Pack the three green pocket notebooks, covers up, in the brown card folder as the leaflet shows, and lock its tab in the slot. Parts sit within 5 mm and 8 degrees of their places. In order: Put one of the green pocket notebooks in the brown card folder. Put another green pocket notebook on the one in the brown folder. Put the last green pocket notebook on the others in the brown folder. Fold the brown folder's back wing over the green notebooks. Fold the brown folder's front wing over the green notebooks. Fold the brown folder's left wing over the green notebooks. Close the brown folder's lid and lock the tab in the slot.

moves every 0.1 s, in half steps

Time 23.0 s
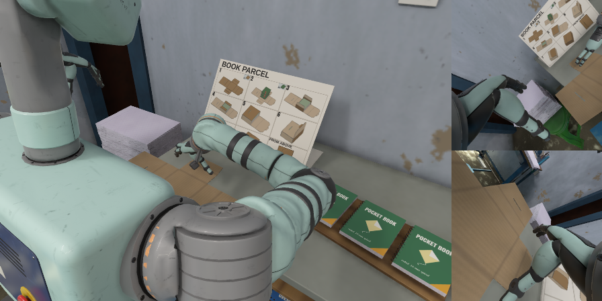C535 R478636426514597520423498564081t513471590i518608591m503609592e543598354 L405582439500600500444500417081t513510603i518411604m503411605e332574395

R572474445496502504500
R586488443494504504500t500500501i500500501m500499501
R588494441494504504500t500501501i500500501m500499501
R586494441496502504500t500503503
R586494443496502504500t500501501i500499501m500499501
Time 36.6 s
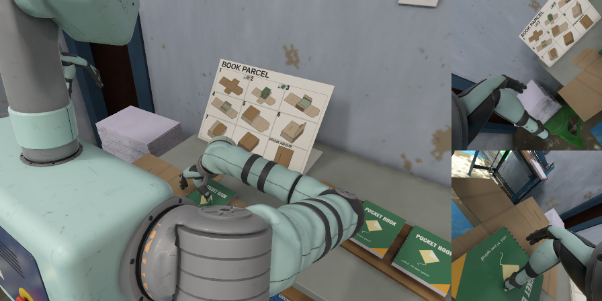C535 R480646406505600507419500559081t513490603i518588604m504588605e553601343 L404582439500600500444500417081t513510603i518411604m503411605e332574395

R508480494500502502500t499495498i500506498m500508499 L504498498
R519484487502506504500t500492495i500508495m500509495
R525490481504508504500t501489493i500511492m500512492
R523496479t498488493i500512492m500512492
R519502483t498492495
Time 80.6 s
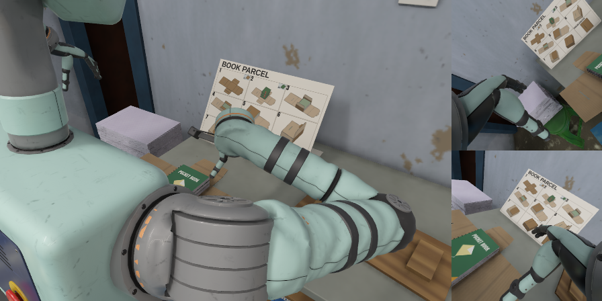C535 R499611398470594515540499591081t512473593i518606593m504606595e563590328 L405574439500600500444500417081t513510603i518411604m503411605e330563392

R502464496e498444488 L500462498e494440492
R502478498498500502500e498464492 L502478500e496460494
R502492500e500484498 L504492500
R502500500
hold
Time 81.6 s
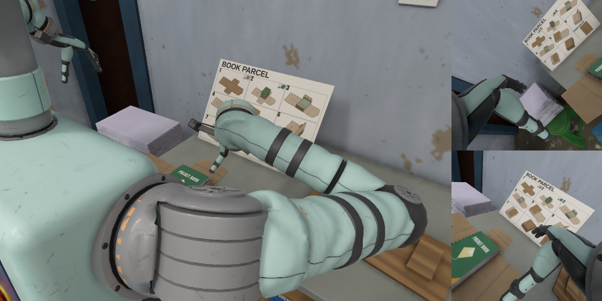C535 R499608397468594515543500590081t512473593i518606593m504606595e561581325 L406570440499600500442500418081t513510603i518411604m503411605e328555392

B482537462
B478545454
R488494502 B477549451
B479546454
B483537462
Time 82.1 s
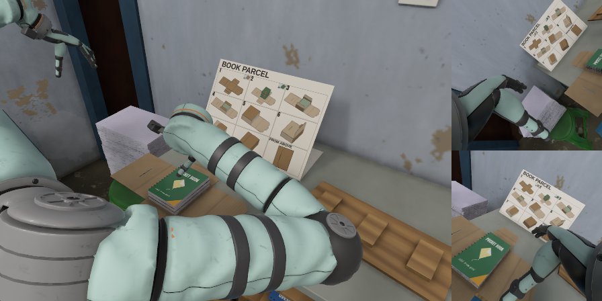C535 R483607392473594519557500582081t512473593i518606593m504606595e536581310 L397571451501600500429500429081t513510603i518411604m503411605e317555415

L514496499 B488525474
B495511488
hold
hold
hold
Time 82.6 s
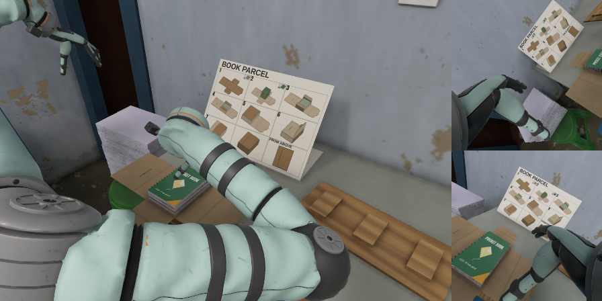C535 R484608390472594521560500580081t512473593i518606593m504606595e528581306 L401571452499600500427500432081t513510603i518411604m503411605e315554422

hold
hold
hold
hold
hold
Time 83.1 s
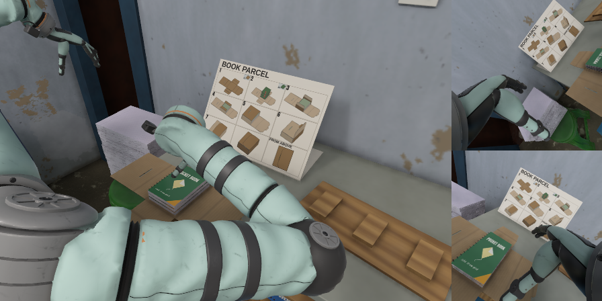C535 R482608391473594520560500580081t512473593i518606593m504606595e528581307 L399571453500600500427500431081t513510603i518411604m503411605e315555422

hold
hold
Li499500500m500506500
Li498500500m500528495
Li496500500m501547477
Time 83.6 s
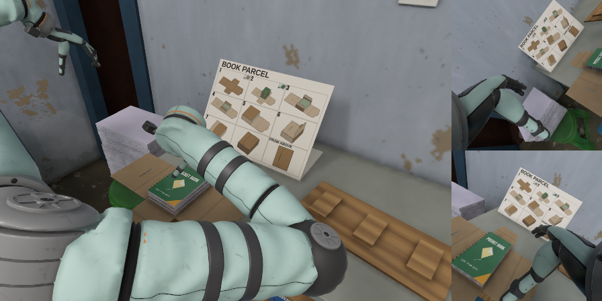C535 R482608391473594520560500580081t512473593i518606593m504606595e528581307 L399571453500600500427500431079t513510603i517411604m503427604e315555422

Li496500500m501545463
Lm503526466
Lm502509479
hold
Lm500501495
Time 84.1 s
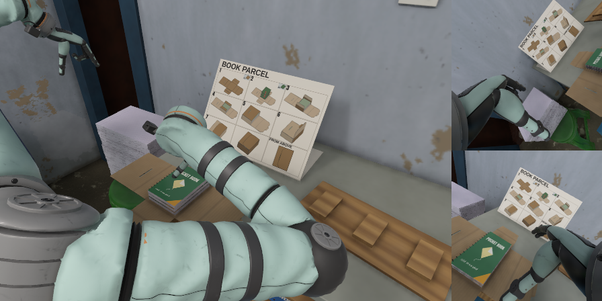C535 R482608391473594520560500580081t512473593i518606593m504606595e528581307 L399571452500600500427500431060t513510603i513412604m505464566e315555422

hold
Rt501502502i499498502m499493502
Rt501506505i497493506m499471504
Rt501511508i495487509m500441488
Rt498515508i496485508m502440472
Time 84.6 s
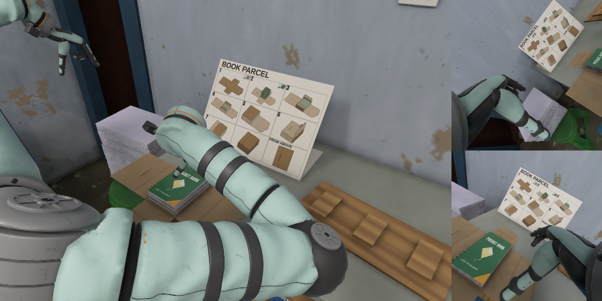C535 R482608391473594520560500580081t513479599i515598600m502564594e528581307 L399571452500600500427500431060t513511603i513412604m505464563e315555422

Rt500512506m503459466
hold
hold
Rm500499496
hold
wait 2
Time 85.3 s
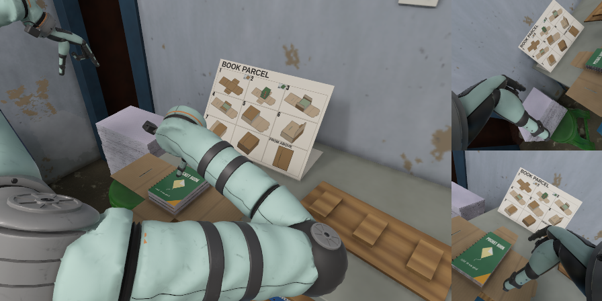C535 R482608391473594520560500580061t513490603i513589603m505537563e528581307 L399571452500600500427500431060t513511603i513412604m505464563e315555422

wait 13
L498498498
L494504506500496498500
L483514523500486496500e496532498
Re500500500 L468532543498476492500e494560494
L462556555496470490500e498586490
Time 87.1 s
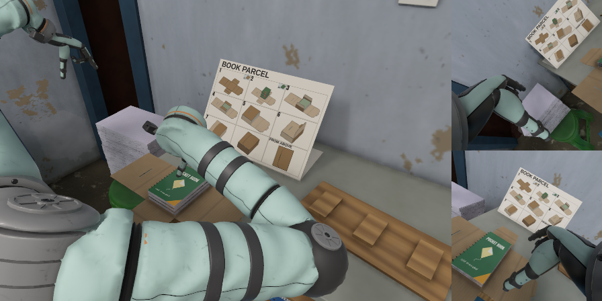C535 R482608391472594520560500580061t513490603i513589603m505537563e528581307 L394577460505600498437502423060t513511603i513412604m505464563e314562421

L466584559494466488500e509612486
L482612555488462488500e527634487
L510636540484466489500e556646490
L553652520482474493500e586654491
L604654498484484497500e622648493
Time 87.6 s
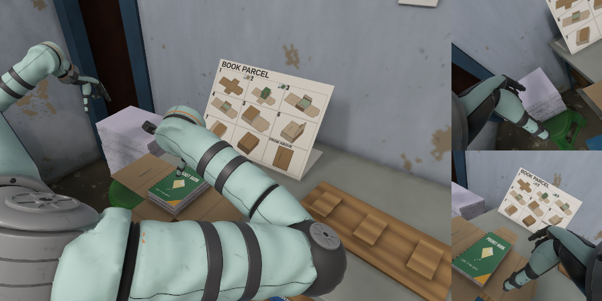C535 R482608391473594520560500580061t513490603i513589603m505537563e528581307 L399613471515598487461493408060t513511603i513412604m505464563e325598418

L651636474490498506500e654632496
L686604447498510512500e676606495
L705564424508520512500e685576489
L702520410516526513500e677546483
L678488403520526509500e659522478
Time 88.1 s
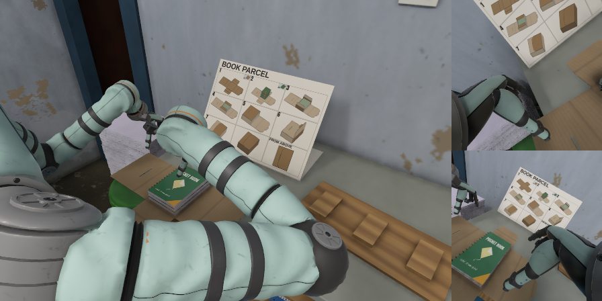C535 R483608391473594520560500580061t513490603i513589603m505537563e528581307 L449633453503599488449491414060t513511603i513412604m505464563e372623415

L646470410520522505500e629506477
L605466426518518503500e595496482
L562474452512512500500
L525486477506506498500
hold
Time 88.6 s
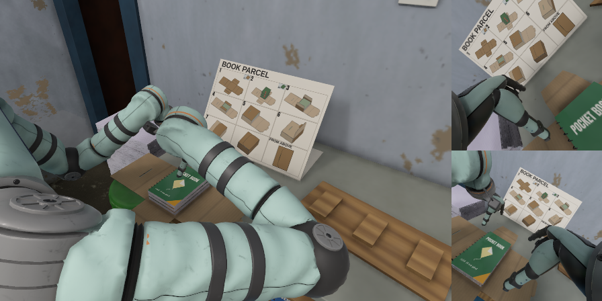C535 R483608391472594520560500580061t513490603i513589603m505537563e528581307 L470628439500600500440500420060t513511603i513412604m505464563e394624410

L498498500
hold
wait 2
L498496498
L496494498
L496494498
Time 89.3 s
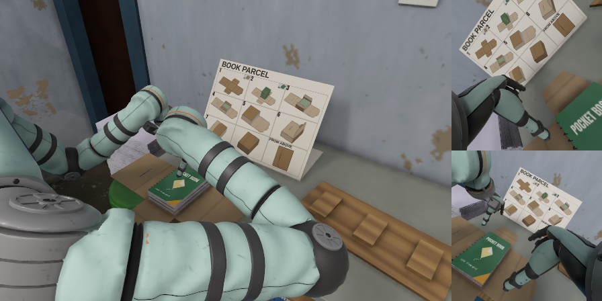C535 R483608391472594520560500580061t513490603i513589603m505537563e528581307 L469628440500600500440500420060t513511603i513412604m505464563e393624410

hold
hold
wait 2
R490508506t499505501i499495502 L522514501498500502500t500496501i500504501
R482520511t499508501i499491501 L546532502494498506500t500493501i500507500
R477524513500500498500t500510498i500489497 L554538502492498506500t500491499i499507499
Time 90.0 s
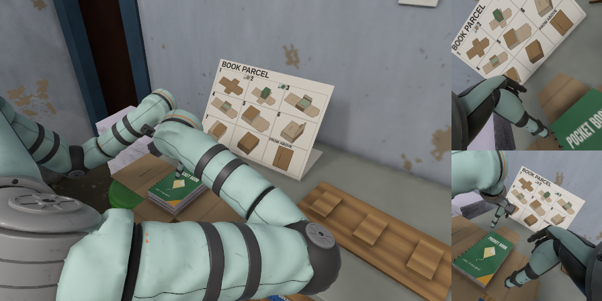C535 R481610392473594520560500580055t513493604i513585605m505537563e527583309 L474631440498600498440497420055t513507604i513417606m505464563e397622411

R479524513t500509495i500490493 L554538502494500504500t500492497i500505496
R477524513i500495494 L552538502494500504500t500491491i500506491
R477522513500500498500t500505493i500495492 L552538500494500504500i500506491
R478522511498500498500t500509490i500491492 L552538500494500504500t500491489i500509489e537466525
R480524511t500512492i500494494 L548534502494500504500t500494497i500504498e535462529
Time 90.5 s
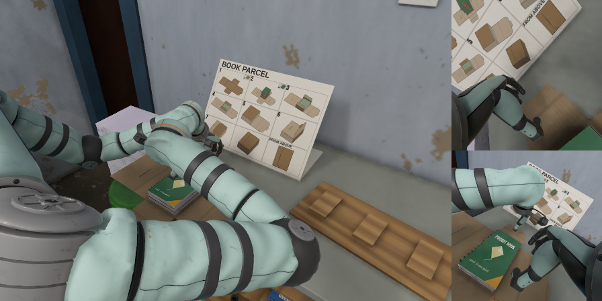C535 R475618396474595519560500580033t513508594i513569593m505537563e523589315 L490644440492599490441487420033t513493594i513430594m505464563e407616414

R477524513t501511495i501492497 L528520503496500502500t500489498i501509499m500500498
R477524513t501510498i501490499 Lt500498497i500502498m500500499
R478522511500500498500t502511499i502488500 Lt500499497
R478522511i501488500 Lt500500497m500500501
R479524513500500498500i501489500 Li500501499
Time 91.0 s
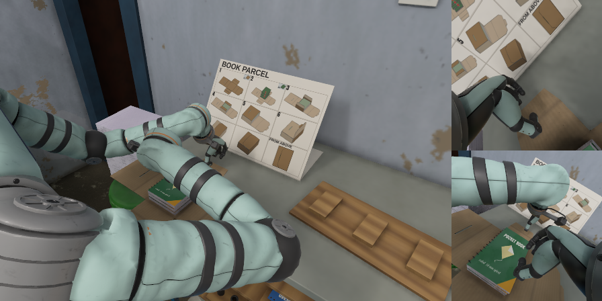C535 R469626400475595519560500580011t515523591i514555592m505537563e518594319 L493646440491599489441486420027t513488591i513433591m505464562e410613416

R481530513t499497500i500495500
R488550508t500498500i501495500
R494568502t499500500
R496546498t500503500
R498514496t500504500
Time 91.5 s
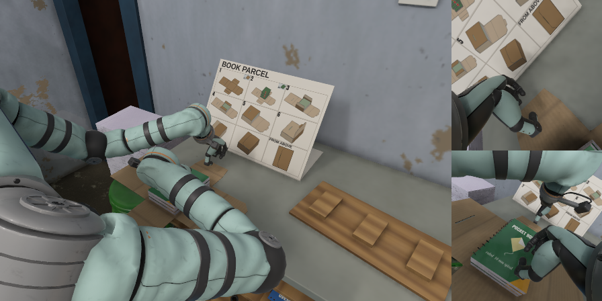C535 R467638402475595519560500580007t514523591i516548592m505537563e513601319 L493646440491599489441486420025t513487590i513435591m505464563e410613416

Rt501505500i500499500
Rt501505500
Rt500505500
Rt500504500
R498504500t500500499i500498499e502496504 L500504498
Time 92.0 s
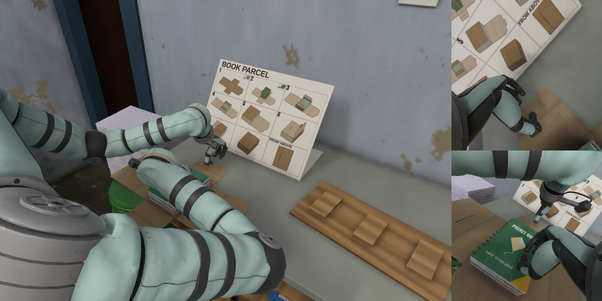C535 R467639402475595519560500580000t515530591i516548592m505537563e513601319 L493646440491599489441486420025t513487590i513435591m505464563e410613416

R496516500t501503498i501495498m500500498 L498518496500502498500
R496524500t500500499i500499499m500500499 L498524496
R498524500t500504498i500497498m500500499 L498520498
R502522502t499501501i499503501m500500501 L498512498
R502524502 L498506496
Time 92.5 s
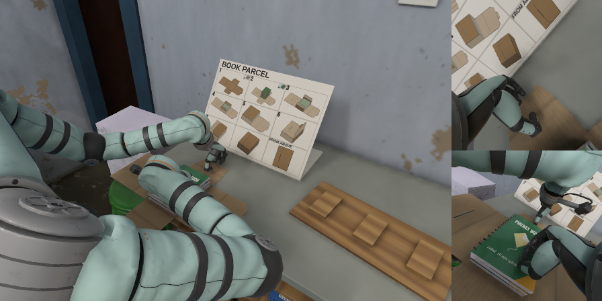C535 R467643403475595519560499580000t516532588i516545589m505537562e512603318 L493651440492599489440487421025t513487590i513435591m505464563e409614415

R502526500498502500500t499499503 L496504496
Rt499499502i499501502 L494502494
R502526502t499502500i500497500m500500498 L492500492
Rt500506499i501494499m500500497 L490500490
Rt500507499i501494499 L490500490i500504500
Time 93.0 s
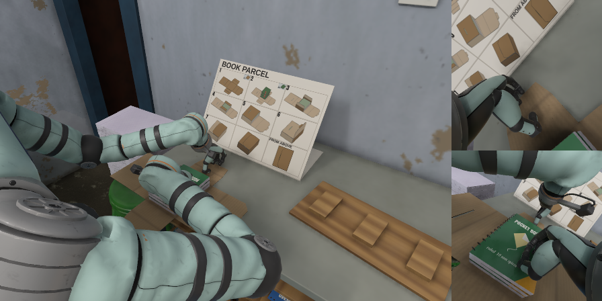C535 R467644403475595519560499580000t516533586i517543587m505537560e512603319 L491651438493599490440487421028t513487590i513429591m505464563e407616414

Rm500500497 Li500506500
Ri500496500m500500497 L496502496498500502500i501509500
Li501511499
Rm500500497 Li501512499
Li501514499
Rm500500498 Li502515498
Rm500500498 Li502516498
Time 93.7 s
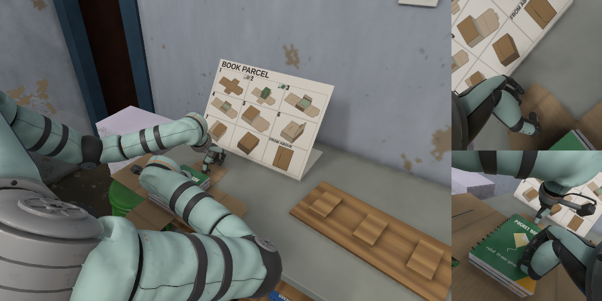C535 R467644403475595519560499580000t516533586i517542587m505537555e512603319 L491651437492599490440487421028t513487590i513428592m505464563e407616414

Li502517497
Li502517497
Rm500501498 Li502518497
Li500499500
L500496500i499492502
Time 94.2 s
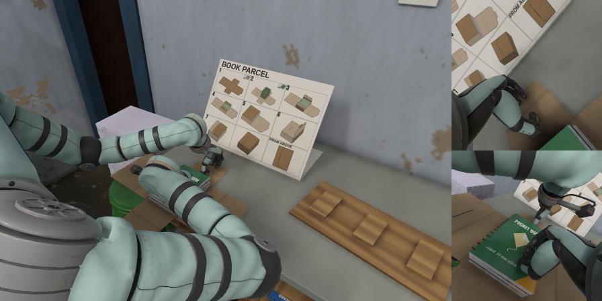C535 R467644403476595519560499580000t516533586i517543587m506538553e512603319 L490652437492599489440486421021t513487590i514443590m505464563e407616414

L500492502i499490502
L500490502494500504500i499494501
L502490504490500508500
L502488504488500510500e518480513
L502486502486500511500e517476519
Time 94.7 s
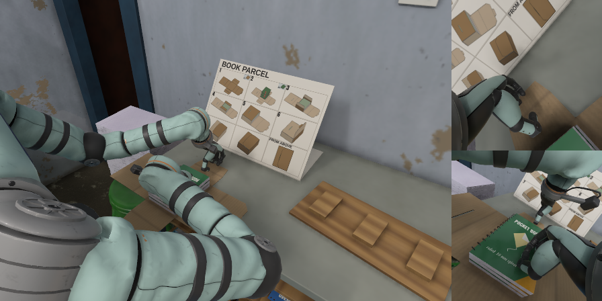C535 R467644403476595519560499580000t516533586i517543587m506538552e512603319 L490649437486597481441477422025t513487590i513435591m505464563e410614415

L500484502484500511500e521472519
L500482502481502513500
L500480500479500515500
L498482496479500515500e528472511
L496484496481500513500e519472515
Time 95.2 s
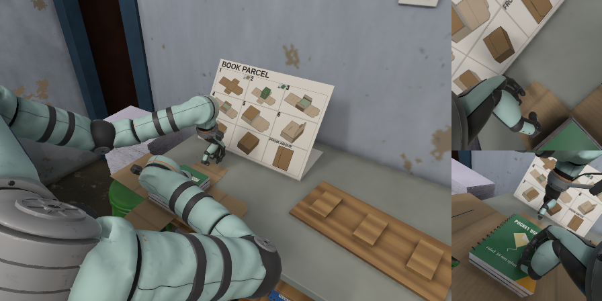C535 R467644403475595519560499580000t516533586i517543587m506538552e512603319 L490645436473590465446456429025t513487590i513435591m505464563e416607418

L498484502486500509500e516476513
L509478514496500504500
L519482527504500498500
L517506529510500492500
L511528522512500490500
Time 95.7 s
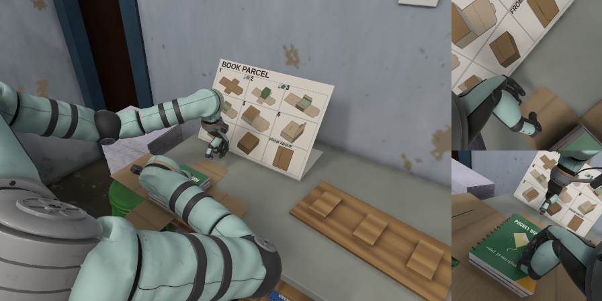C535 R467644403475595519560499580000t516533586i517543587m506538552e512603319 L493643440473590465445456428025t513487590i513435591m505464563e420601421

L504524512508500492500
L500508504
hold
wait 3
L500500502
L502502502
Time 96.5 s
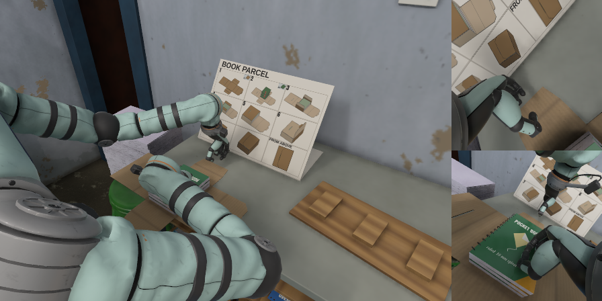C535 R467644403476595519560499580000t516533586i517543587m506538552e512603319 L493646441476591468444460427025t513487590i513435591m505464563e419602421

hold
hold
L498500502502500500500
L496506498512500492500
R498526498 L494512492523500483500
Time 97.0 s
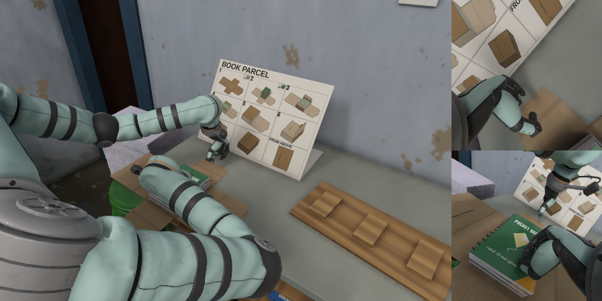C535 R467644403475595519560499580000t516533586i517543587m506538552e512603319 L493647441478593472444464426025t513487590i513435591m505464563e417604421

R498526500 L494518492525500481500
R500528500 L494522494521500485500
L496520496514500489500
L498514496510500492500
L496508494
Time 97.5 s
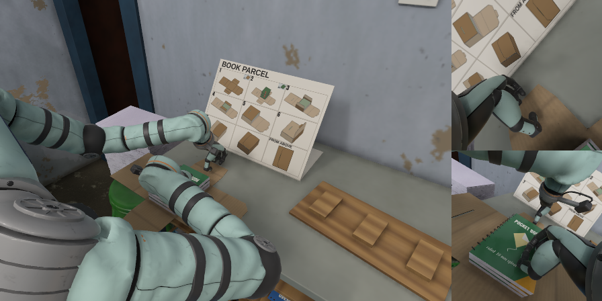C535 R467644403476595519560499580000t516533586i517543587m506538552e512603318 L492652440491599489440486421025t513487590i513435591m505464563e408611420

L492502490
L490500488
L488500488
L490502490
Li501509499
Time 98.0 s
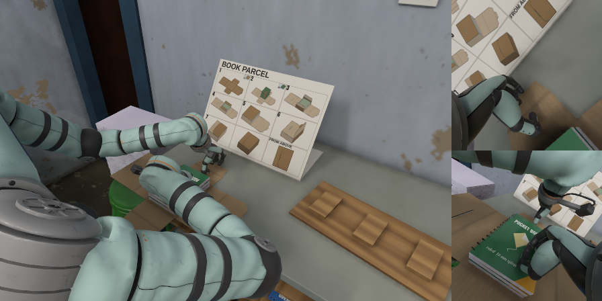C535 R467644403475595519560499580000t517533586i517542587m506538552e512603318 L490651437492599490440487421030t513487590i513426592m505464563e406613419

Li501512499
Li501514498
Li501516498
Li501518497
Li502519497
Li502520496
Li503521496
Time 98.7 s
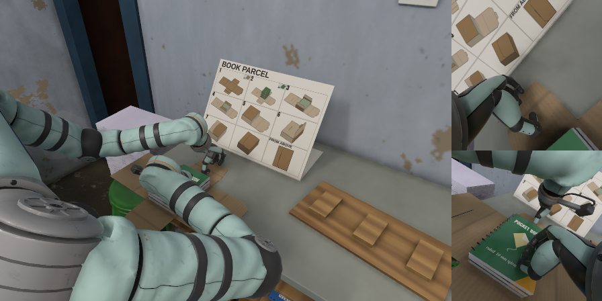C535 R467644403475595519560499580000t517532586i517542587m506538552e512603318 L491651438492599490440487421029t513487590i513427592m505464563e406613419

Li503522495
Li503523495
Li503524494
Li503524493
Li503525492
Li503525492
Li504526491
Li504527490
Li505527490
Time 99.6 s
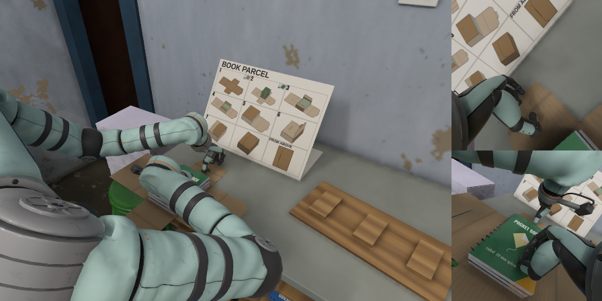C535 R467644403475595519560499580000t517532586i517542587m506538552e512603318 L491651438491599490440487421027t513487590i512430592m505464563e406613419

hold
Li505526489
hold
Li503526488
hold
hold
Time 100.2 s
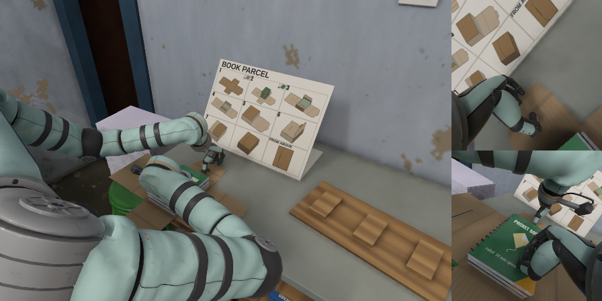C535 R467644403475595519560500580000t517531586i517541587m506538552e512603318 L491652438491599490440487421027t513487590i513432592m505464563e406613419

L494500488496500502500
L494498490
L496496490494500504500
L496496488492500506500
L496498488490502508500
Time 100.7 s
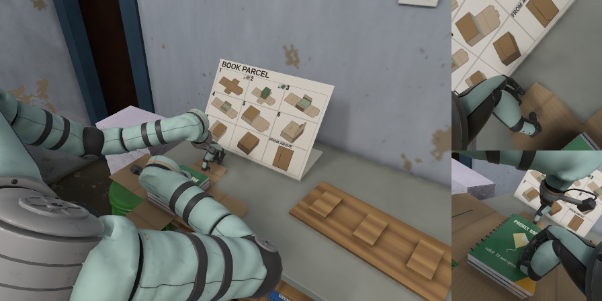C535 R467644403475595519560500580000t517531586i517541587m506538552e512603318 L491650438489598486441482421026t513487590i513433591m505464563e408612419

L496498490490502508500
L496496490490500508500i504523490
L496498488488500508500
L496504488i503518494
L498508488i501511500
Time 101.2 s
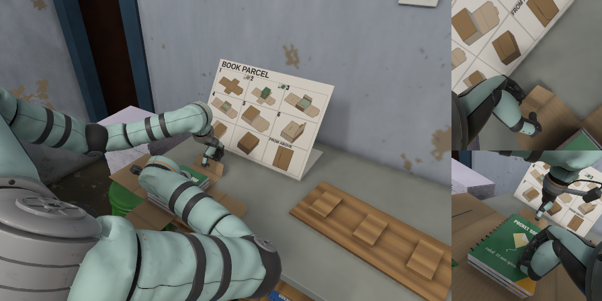C535 R467644403476595519560499580000t517532586i517541587m506538552e512603318 L490647438484596479442473423016t513487590i517452579m505464563e411610419

Li499501506
Li497496508
Li496490510
Li496488511
Li497485506
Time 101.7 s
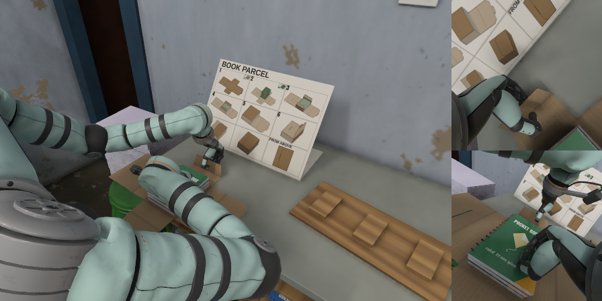C535 R467644403475595519560499580000t517532586i517541587m506538552e512603318 L490648437484596478442473423019t513487590i515448588m505463562e411610419

Li498488503
Li499491501
hold
L502490504496500504500i500498500
L506476508492500506500
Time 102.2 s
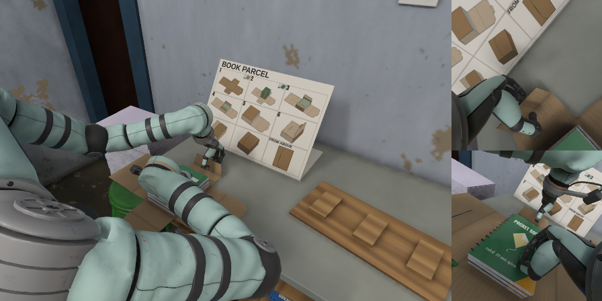C535 R467644403475595519560499580000t517532586i517541587m506538552e512603318 L490648437483596478442472424025t513487590i514435591m505463562e412610419

L509470514488500510500
L513470519483500513500
L513482521488500512500
L511496520494500506500
L507510514
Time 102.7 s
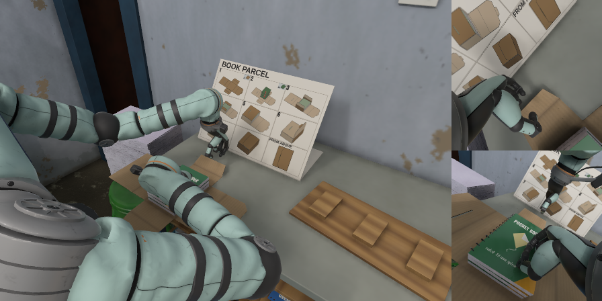C535 R467644403475595519560499580000t517532586i517541587m506538552e512603318 L493642441474591467445458428025t513487590i514435591m505464563e420601420

L504518510502500498500
L502516506
hold
hold
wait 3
L502502504
